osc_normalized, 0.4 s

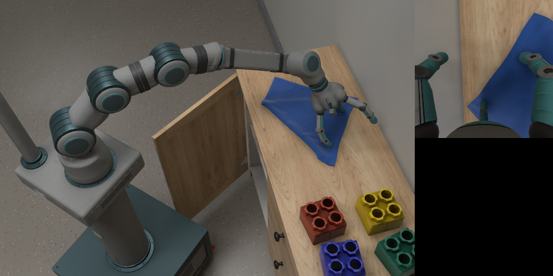R 633 -610 845, 10 -56 -82, -14 81 -57, 169, tips 0 -95 179, 82 46 179, -82 46 179. Camera -405 -928 2152, 45 42 -79, 57 -81 -11

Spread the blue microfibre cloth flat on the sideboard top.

[-0.125, 0.150, -0.027, 0.062, 0.013, 0.231, -0.86, 0.000, 0.000, 0.000, -0.002, 0.007, -0.003, -0.004, 0.008, -0.007]
